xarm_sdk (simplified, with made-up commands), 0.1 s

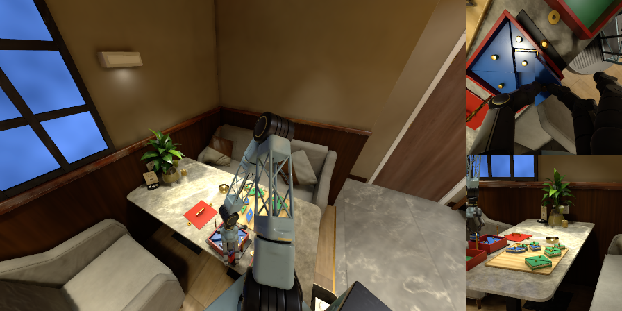R 419 -124 139, 0 0 -100, -87 49 0, 9, tips 0 -17 176, 30 100 174, 0 15 178, -30 100 174. Base. Camera 12 150 1082, 67 -50 -55, -60 -80 0
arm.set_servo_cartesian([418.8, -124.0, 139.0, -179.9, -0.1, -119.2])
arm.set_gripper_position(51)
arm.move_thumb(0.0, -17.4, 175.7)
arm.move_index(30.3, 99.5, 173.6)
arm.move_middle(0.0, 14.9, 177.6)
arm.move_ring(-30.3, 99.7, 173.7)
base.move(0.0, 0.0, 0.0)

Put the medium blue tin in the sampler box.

arm.set_servo_cartesian([419.3, -126.8, 133.9, -179.9, -0.1, -119.2])
arm.set_gripper_position(0)
arm.move_thumb(0.0, -14.0, 174.5)
arm.move_index(30.3, 101.2, 172.7)
arm.move_middle(0.0, 9.2, 175.3)
arm.move_ring(-30.3, 101.5, 173.5)
